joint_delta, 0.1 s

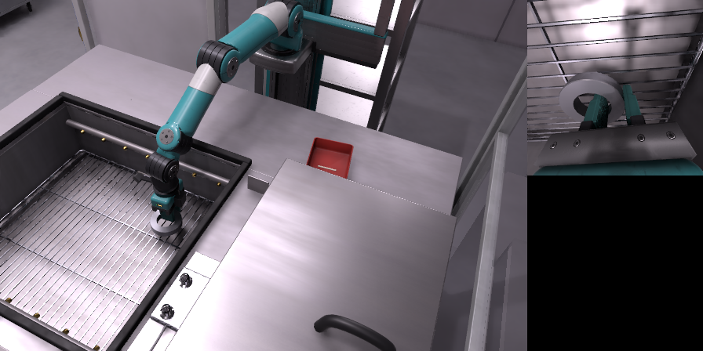R joints 6 81 50 0 49 77, 835 -163 858, -1 0 -100, -99 -11 1, 26. Torso joints 805. Camera 1456 379 1852, -64 -27 -72, -42 90 4

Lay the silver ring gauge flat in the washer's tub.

R501509497499489500474
